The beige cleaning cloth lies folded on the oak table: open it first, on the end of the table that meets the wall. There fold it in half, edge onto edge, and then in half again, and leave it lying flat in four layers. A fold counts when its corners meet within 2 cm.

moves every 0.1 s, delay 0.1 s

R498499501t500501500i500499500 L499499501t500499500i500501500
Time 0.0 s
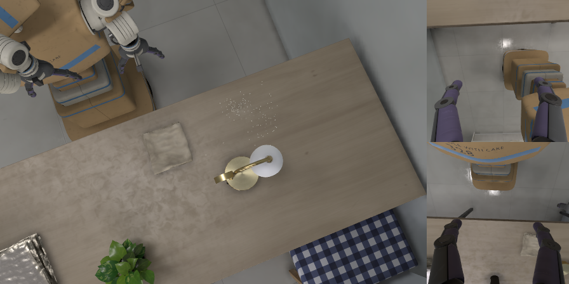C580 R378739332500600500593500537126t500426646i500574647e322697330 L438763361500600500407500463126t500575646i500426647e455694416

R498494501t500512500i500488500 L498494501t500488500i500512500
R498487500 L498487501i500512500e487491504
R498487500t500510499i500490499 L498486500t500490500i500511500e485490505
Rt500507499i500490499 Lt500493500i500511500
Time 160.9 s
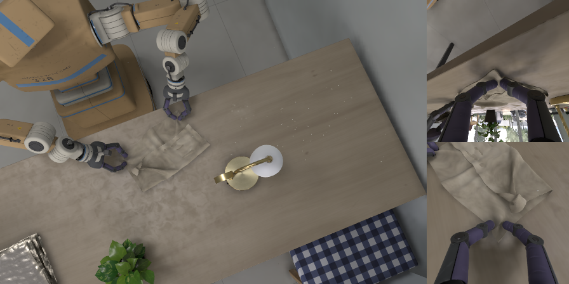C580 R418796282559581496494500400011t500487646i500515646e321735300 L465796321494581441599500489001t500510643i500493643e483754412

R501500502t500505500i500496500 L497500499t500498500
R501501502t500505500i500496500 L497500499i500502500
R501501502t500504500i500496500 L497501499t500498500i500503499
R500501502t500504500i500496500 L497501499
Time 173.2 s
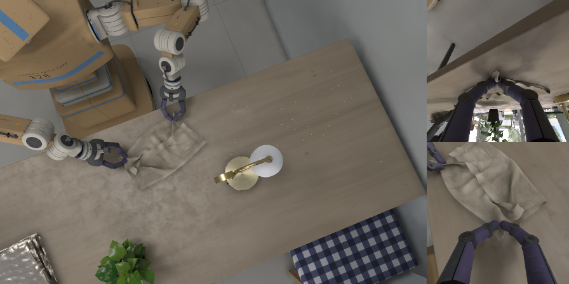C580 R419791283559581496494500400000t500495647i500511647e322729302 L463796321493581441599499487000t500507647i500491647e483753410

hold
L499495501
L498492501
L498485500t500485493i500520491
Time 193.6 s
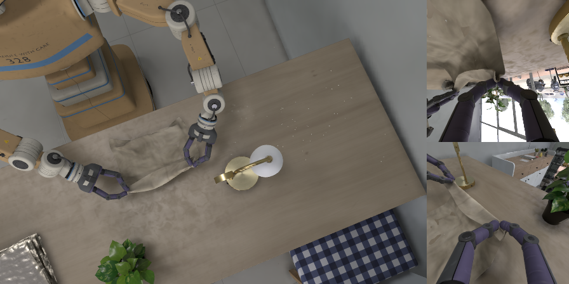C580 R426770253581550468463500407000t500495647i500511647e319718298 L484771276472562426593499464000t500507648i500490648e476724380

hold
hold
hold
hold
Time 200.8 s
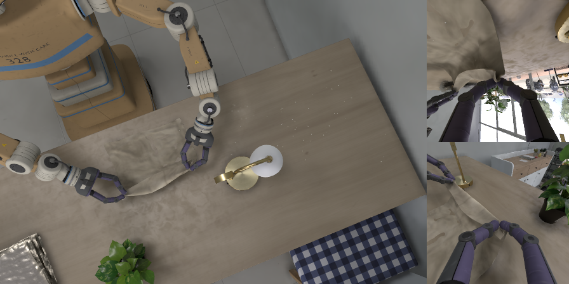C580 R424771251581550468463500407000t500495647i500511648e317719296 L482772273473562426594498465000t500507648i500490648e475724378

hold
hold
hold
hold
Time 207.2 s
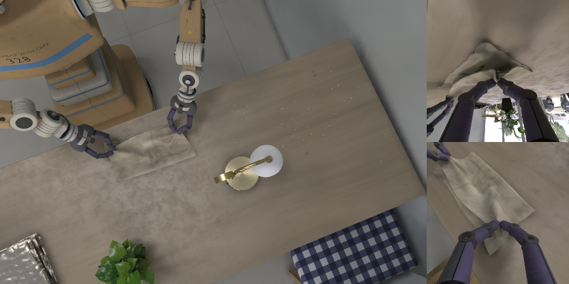C580 R409784289559577477463500407000t500494647i500510648e318703303 L468785307475578442592500461000t500506648i500490648e482725403

hold
hold
hold
hold
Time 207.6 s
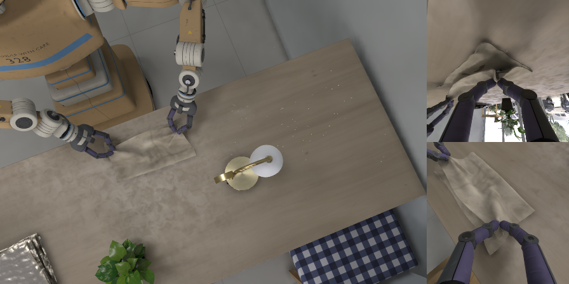C580 R409784289559577477463500407000t500494647i500510648e318703303 L468785307475578442592500461000t500506648i500490648e482725403

hold
hold
hold
hold
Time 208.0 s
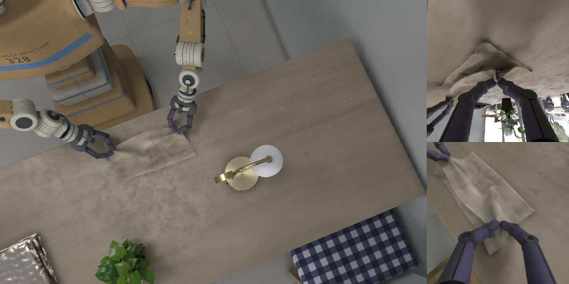C580 R409784289559577477463500407000t500494647i500510648e318703303 L468785307475578442592500461000t500506648i500490648e482725403

hold
hold
hold
hold
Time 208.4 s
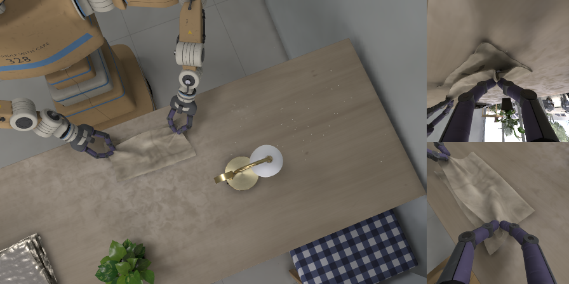C580 R409784289559577477463500407000t500494647i500510648e318703303 L468785307475578442592500461000t500506648i500490648e482725403

hold
hold
hold
hold
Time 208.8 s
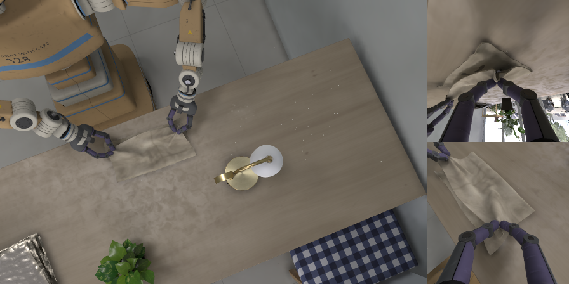C580 R409784289559577477463500407000t500494647i500510648e318703303 L468785307475578442592500461000t500506648i500490648e482725403

hold
hold
hold
hold
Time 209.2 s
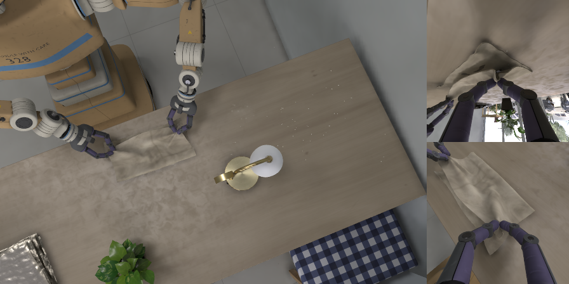C580 R409784289559577477463500407000t500494647i500510648e318703303 L468785307475578442592500461000t500506648i500490648e482725403

hold
R497504504500500501500 L498503505501500499500
R494509508500500502500 L496508509502500499500
R493511509500499502500 L496510510502500499500
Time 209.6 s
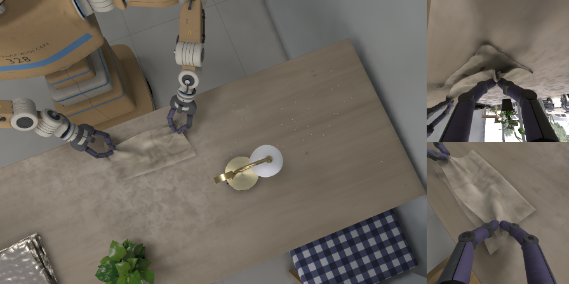C580 R408786290558578477463500407000t500494647i500510648e318703303 L468787309476579443592500461000t500506648i500490648e482725404

R494511509501499502500 L496510509502501499500
R495511508501500502500 L497510508502501499500
R496511506 L497509507
R497511505500500501500 L497508506501500500500
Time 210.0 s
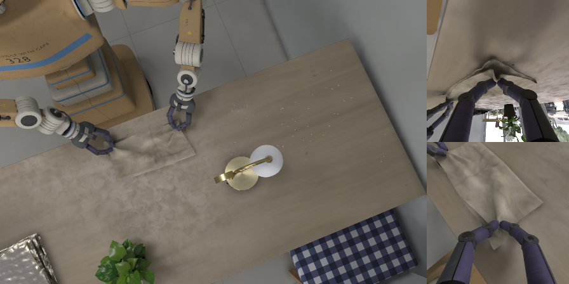C580 R406791293556580478464500407000t500494647i500510648e320705303 L467792312476580445592500460000t500506648i500490648e482727406

R497510505501500501500 L497508505501500500500
R497506503 L498505503
hold
hold
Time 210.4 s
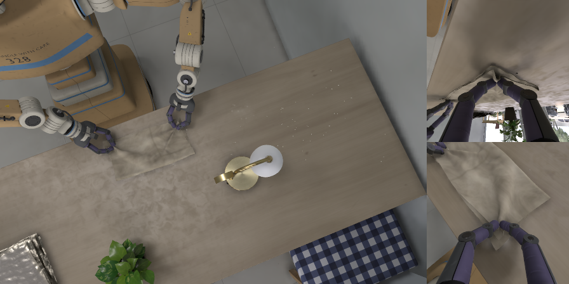C580 R405795295555581479464500407000t500494647i500510648e320707302 L466795313476581446592500460000t500506648i500490648e482728406

hold
hold
hold
R499498501 L500498500
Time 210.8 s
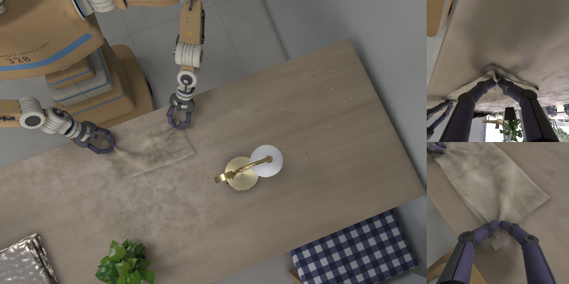C580 R405795295555581479464500407000t500494647i500510648e320707302 L466795313476581446592500460000t500506648i500490648e482728406

hold
hold
hold
hold
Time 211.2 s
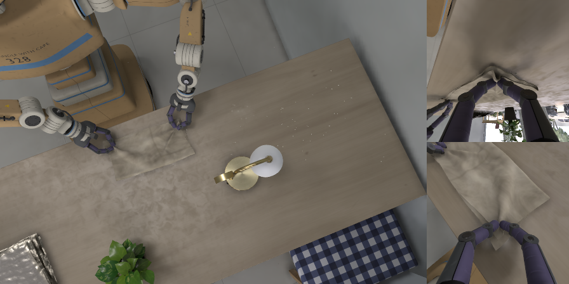C580 R405795295555581479464500407000t500494647i500510648e320707302 L467795313476581446592500460000t500506648i500490648e482728406

hold
hold
hold
hold
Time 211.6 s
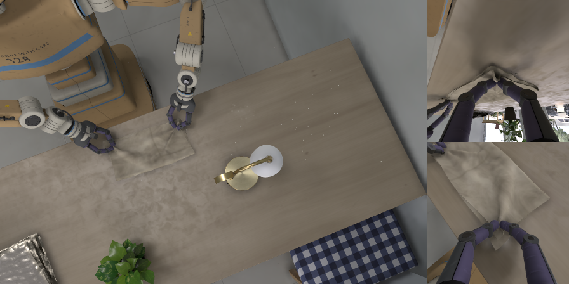C580 R405795295555581479464500407000t500494647i500510648e320707302 L467795313476581446592500460000t500506648i500490648e482728406

hold
hold
hold
hold
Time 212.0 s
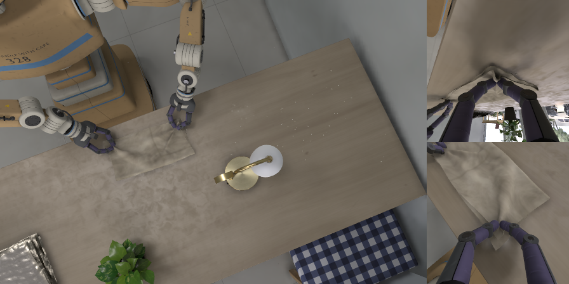C580 R405795295555581479464500407000t500494647i500510648e320707302 L467795313476581446592500460000t500506648i500490648e482728406

hold
hold
hold
hold
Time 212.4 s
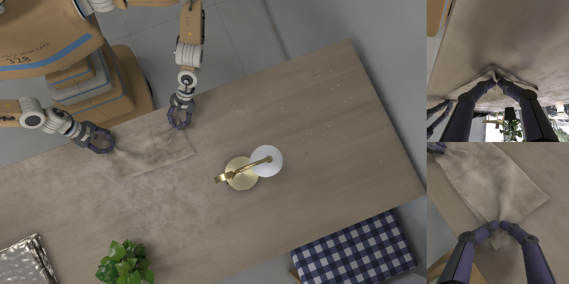C580 R405795295555581479464500407000t500494647i500510648e320707302 L467795313476581446592500460000t500506648i500490648e482728406

hold
hold
hold
hold
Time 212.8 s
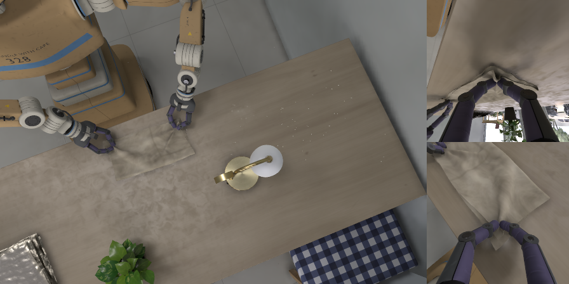C580 R405795295555581479464500407000t500494647i500510648e320707302 L467795313476581446592500460000t500506648i500490648e482728406

R499500500t500503498i500494497 L498500501t500492496i500512495
R499502500t500495499i500501498 L498501501t500502498i500502497
Rt500485499i500511499 Lt500514498i500490498
Rt500481500i500515500 Lt500518499i500485499
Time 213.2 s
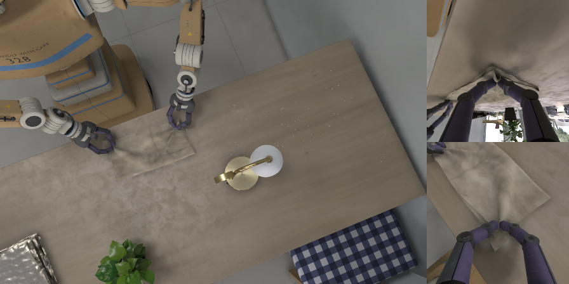C580 R405795294555581479464500407007t500489646i500512646e321708302 L466795313476581446592500460005t500511646i500489646e482728406

Lt500516500i500485501
Lt500507500i500492500
Rt500497500 Lt500503500
Rt500499500i500502500 Li500499500
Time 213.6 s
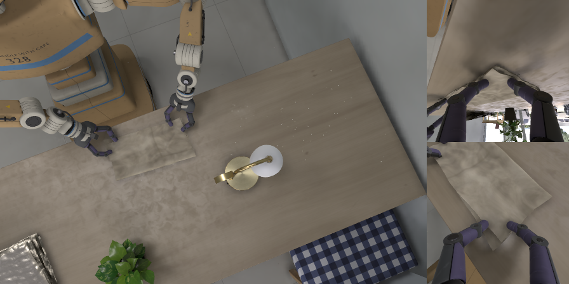C580 R405795295555581479464500407033t500474646i500524647e321708302 L466795313476581446592500460033t500525646i500476646e482728406

Ri500502500
hold
hold
R498497501 L499497500
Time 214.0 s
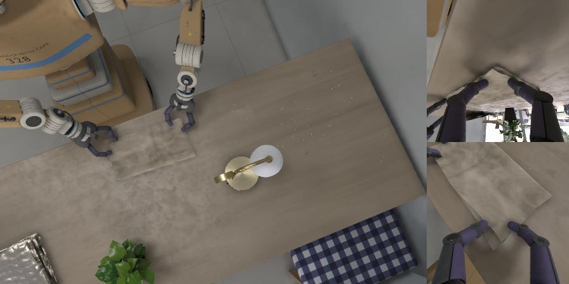C580 R405795294555581479464500407035t500474646i500525646e321708302 L466795313476581446592500460034t500526646i500475647e482728406

R498493501 L499492500
R499486501 L499486500
R499478501i500499500 L499477501
R499471501 L499471501t500499500
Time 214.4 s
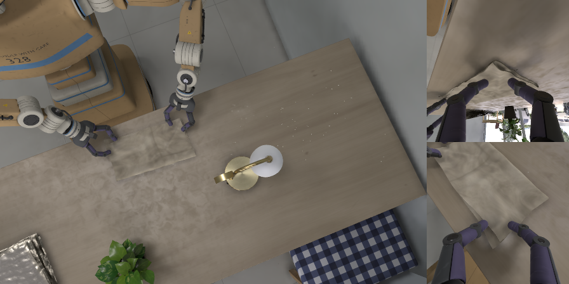C580 R405791295555581479463500407035t500474646i500526647e319705303 L467791313476580446592500460034t500526646i500475647e482726406

R499468501 L498468501
R499470501 L498470500
R499480500 L498480500
R499491500 L499491500
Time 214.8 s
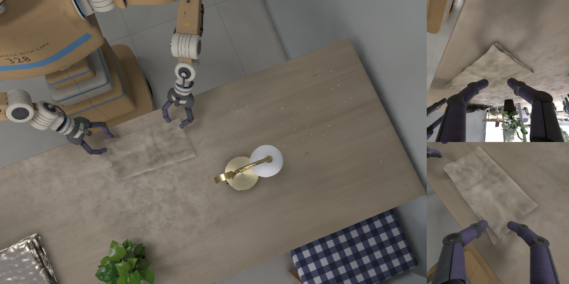C580 R405780295555581479463500407034t500474646i500525646e317698305 L466780313476580446592500460033t500525646i500475647e482723406

hold
hold
L498498501500500499500
hold
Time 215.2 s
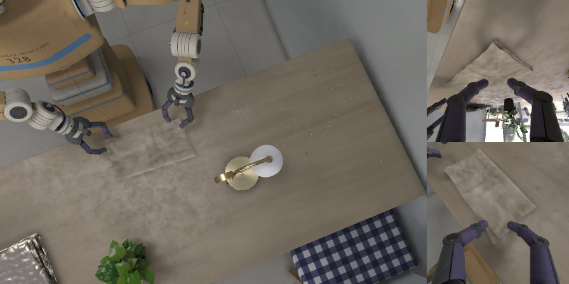C580 R405779295555581479463500407034t500474646i500525646e317698305 L466779313476581446592500460033t500525646i500475647e482723406

hold
hold
hold
hold
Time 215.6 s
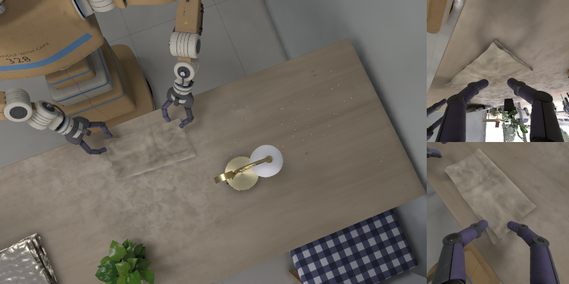C580 R405779295555581479464500407034t500474646i500525646e317698305 L466779313477581446592500460033t500525646i500475647e482723406

hold
hold
hold
hold
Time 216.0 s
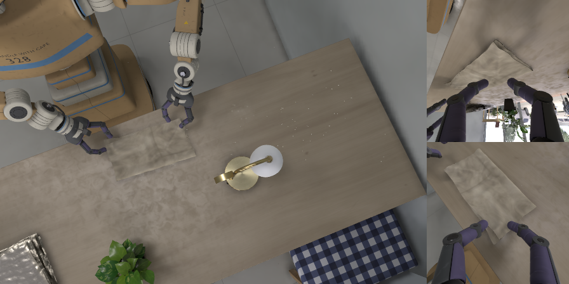C580 R405779295555581479464500407034t500474646i500525646e317698305 L466779313477581446592500460033t500525646i500475647e482723406

hold
hold
hold
hold
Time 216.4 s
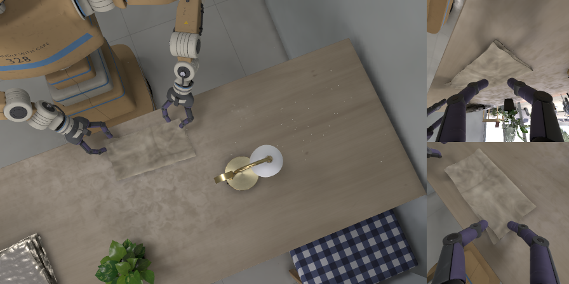C580 R405779295555581479464500407034t500474646i500525646e317698305 L466779313477581446592500460033t500525646i500475647e482723406

hold
hold
hold
hold
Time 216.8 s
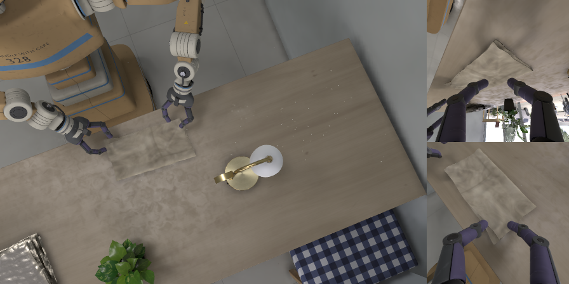C580 R405779295555581479464500407034t500474646i500525646e317698305 L466779313477581446592500460033t500525646i500475647e482723406

hold
hold
hold
hold
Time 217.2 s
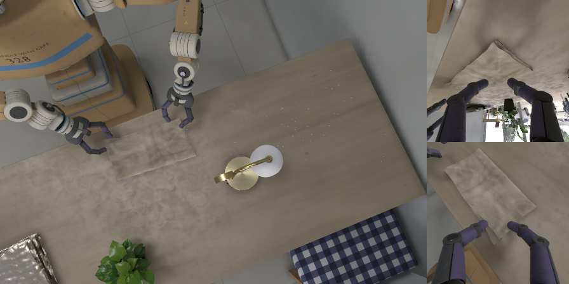C580 R405779295555581479464500407034t500474646i500525646e317698305 L466779313477581446592500460033t500525646i500475647e482723406

hold
hold
hold
hold
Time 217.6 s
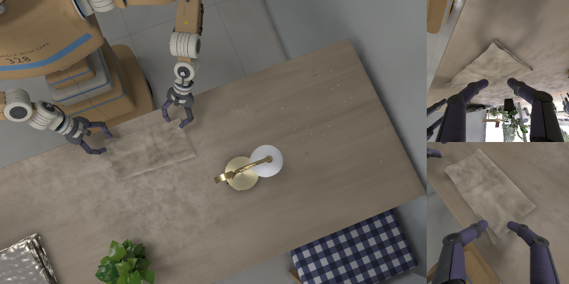C580 R405779295555581479464500407034t500474646i500525646e317698305 L466779313477581446592500460033t500525646i500475647e482723406

hold
hold
hold
hold
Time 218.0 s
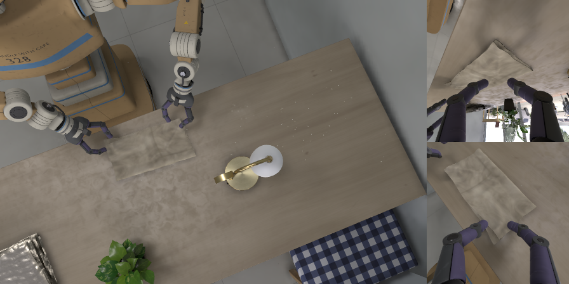C580 R405779295555581479464500407034t500474646i500525646e317698305 L466779313477581446592500460033t500525646i500475647e482723406

R501501491500493499500t500507500i500493500
R503504481499485498500t500503499i500496499
R504506475499481497500t500510497i500486496
R504506474500481497500t500505500i500496500
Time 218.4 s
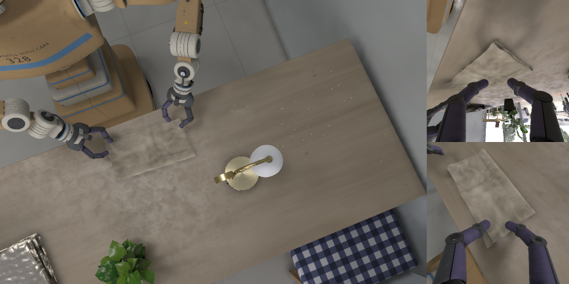C580 R407781288559579488480500402022t500480645i500518645e314702300 L466779313477581446592500460033t500525646i500475647e482723406

R504505475500482497500t500503501
R505505476500482496500t500501501i500500502
R505506476500482496500t500506498i500490497
R504507476500482497500t500501500i500499500
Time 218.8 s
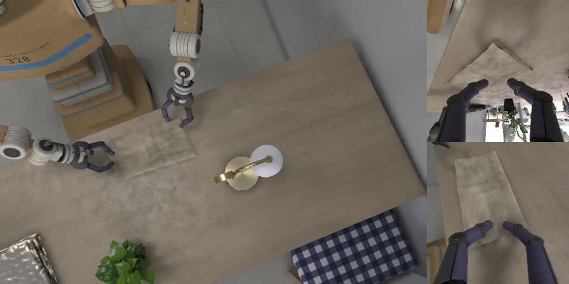C580 R410785277564577507509501400008t500486645i500511645e314711296 L466779313477581446592500460033t500525646i500475647e482723406

R504510477500482497500t500506498i500492497
R504513481501484497500t500498501i500504502
R502515485501487498500
R501513489501491499500
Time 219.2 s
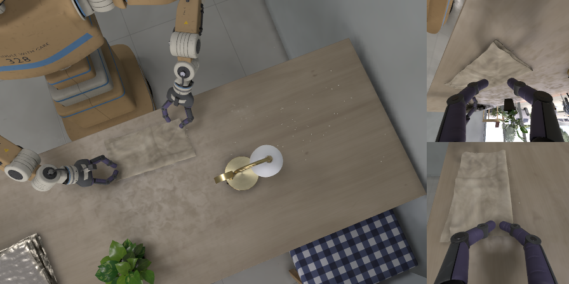C580 R412790270563575520529502404010t500486645i500513646e322727298 L466779313477581446592500460033t500525646i500475647e482723406

R499509495500495499500
R498506502499498499500e513531513
R497503502e504515506
hold
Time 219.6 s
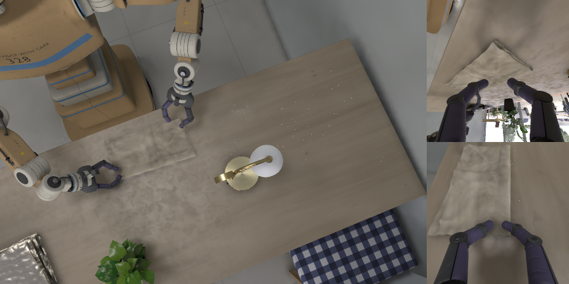C580 R412793268562575523534501406013t500485646i500515647e329741305 L466779313477581446592500460033t500525646i500475647e482723406

hold
hold
hold
hold
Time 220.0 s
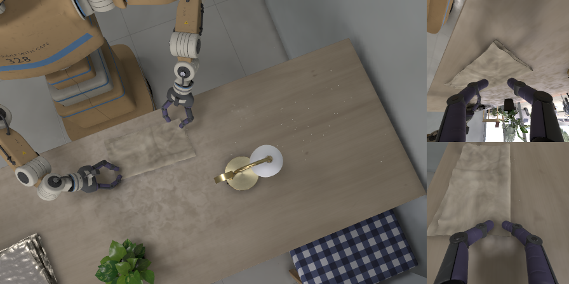C580 R413794268563575523534501406013t500485646i500515647e329741305 L466779313477581446592500460033t500525646i500475647e482723406

hold
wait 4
R496499503
hold
R497499503
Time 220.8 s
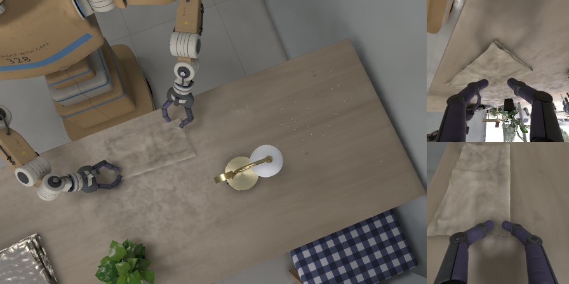C580 R412794268563574523534501406013t500485646i500515647e329742305 L466779313477581446592500460033t500525646i500475647e482723406

hold
hold
hold
hold
